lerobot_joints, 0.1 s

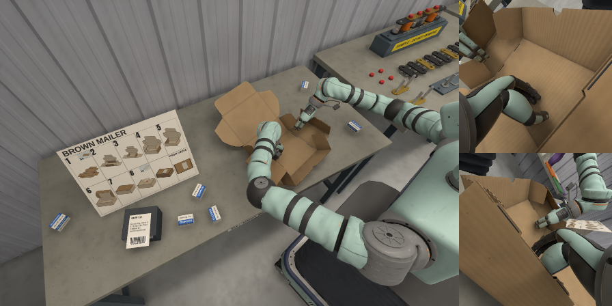R joints 49 43 -31 88 110 -91 -33, 530 -156 73, 15 1 -99, -5 100 0, 25, tips 13 20 105, 18 58 105, 4 58 106. L joints 78 32 -75 73 114 -79 -18, 512 45 21, -2 34 -94, 8 94 34, 25, tips 13 -20 104, 18 -58 105, 4 -58 105. Torso joints 233. Base. Camera 206 541 896, 43 -36 -83, -66 -75 -2
{"right_j1.pos": 49.3, "right_j2.pos": 43.0, "right_j3.pos": -30.8, "right_j4.pos": 88.4, "right_j5.pos": 110.5, "right_j6.pos": -90.5, "right_j7.pos": -33.2, "right_grip.pos": 31, "right_thumb_x.pos": 12.8, "right_thumb_y.pos": 20.0, "right_thumb_z.pos": 104.6, "right_index_x.pos": 17.9, "right_index_y.pos": 57.8, "right_index_z.pos": 105.5, "right_middle_x.pos": 3.7, "right_middle_y.pos": 58.2, "right_middle_z.pos": 105.7, "left_j1.pos": 78.1, "left_j2.pos": 31.5, "left_j3.pos": -75.4, "left_j4.pos": 73.3, "left_j5.pos": 113.6, "left_j6.pos": -78.6, "left_j7.pos": -17.7, "left_grip.pos": 31, "left_thumb_x.pos": 13.1, "left_thumb_y.pos": -20.3, "left_thumb_z.pos": 104.3, "left_index_x.pos": 17.5, "left_index_y.pos": -58.2, "left_index_z.pos": 105.4, "left_middle_x.pos": 3.5, "left_middle_y.pos": -58.0, "left_middle_z.pos": 104.8, "t1.pos": 233.2, "forward.pos": 0.0, "left.pos": 0.0, "turn_left.pos": 0.0}

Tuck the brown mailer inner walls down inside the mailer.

{"right_j1.pos": 48.7, "right_j2.pos": 39.9, "right_j3.pos": -27.4, "right_j4.pos": 86.0, "right_j5.pos": 104.4, "right_j6.pos": -87.9, "right_j7.pos": -39.5, "right_grip.pos": 32, "right_thumb_x.pos": 12.9, "right_thumb_y.pos": 19.8, "right_thumb_z.pos": 104.6, "right_index_x.pos": 17.9, "right_index_y.pos": 58.0, "right_index_z.pos": 105.5, "right_middle_x.pos": 3.8, "right_middle_y.pos": 58.1, "right_middle_z.pos": 105.7, "left_j1.pos": 77.9, "left_j2.pos": 31.5, "left_j3.pos": -75.4, "left_j4.pos": 73.2, "left_j5.pos": 113.6, "left_j6.pos": -78.5, "left_j7.pos": -17.9, "left_grip.pos": 32, "left_thumb_x.pos": 12.9, "left_thumb_y.pos": -20.2, "left_thumb_z.pos": 104.3, "left_index_x.pos": 17.7, "left_index_y.pos": -59.8, "left_index_z.pos": 105.8, "left_middle_x.pos": 3.6, "left_middle_y.pos": -58.2, "left_middle_z.pos": 105.4, "t1.pos": 233.3, "forward.pos": 0.0, "left.pos": 0.1, "turn_left.pos": 0.0}
